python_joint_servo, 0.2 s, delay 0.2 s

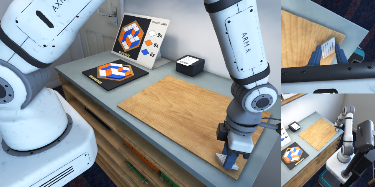R joints 43 44 108 0 28 16, 431 -350 29, -1 0 -100, -86 -52 0, 33. Torso joints 530. Base. Camera 36 -431 466, 55 63 -54, 74 -67 -2
arm.servo_j([0.755, 0.765, 1.891, -0.006, 0.489, 0.277])
arm.gripper.move(0.033)
torso.move(0.530)
base.move(0.000, 0.000, 0.000)

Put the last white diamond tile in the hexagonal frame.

arm.servo_j([0.755, 0.756, 1.892, -0.006, 0.498, 0.277])
arm.gripper.move(0.031)
